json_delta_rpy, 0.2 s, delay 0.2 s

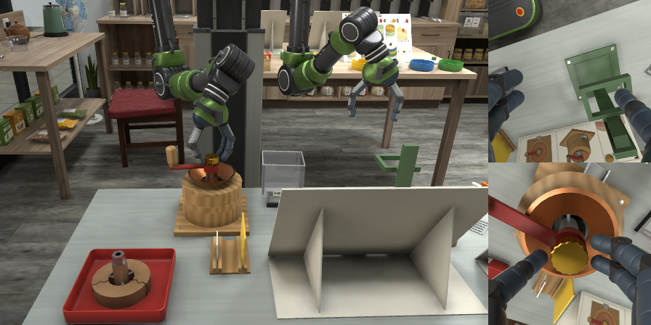R 459 -57 919, 0 0 -100, -53 85 0, 42, tips 0 -31 145, 12 29 147, -12 29 146. L 364 381 999, 0 -1 -100, 40 92 -1, 92, tips 0 55 146, 12 -54 147, -12 -54 147. Base. Camera 1419 -36 1356, -90 6 -43, 6 100 1

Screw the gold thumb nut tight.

{"right": {"position": {"x": 0.0, "y": -0.5, "z": -0.7}, "rotation": {"roll": -0.1, "pitch": 0.3, "yaw": 21.5}, "grip": 0.33}}
